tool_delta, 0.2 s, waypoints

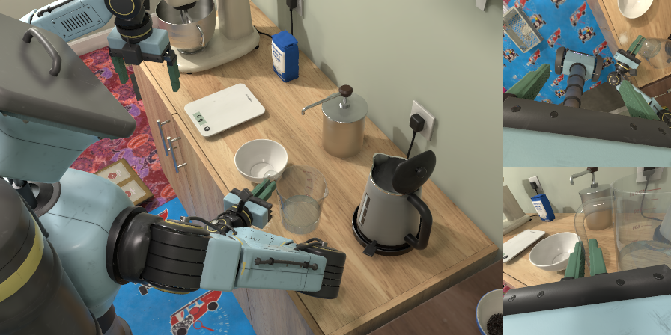R -38 1123 928, 54 15 83, 84 -3 -54, 9. L -273 772 940, 0 100 0, 96 0 -30, 110. Camera 2056, -5 75 66, 100 7 0

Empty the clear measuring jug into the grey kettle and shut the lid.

R507502503500501499491 L500500500
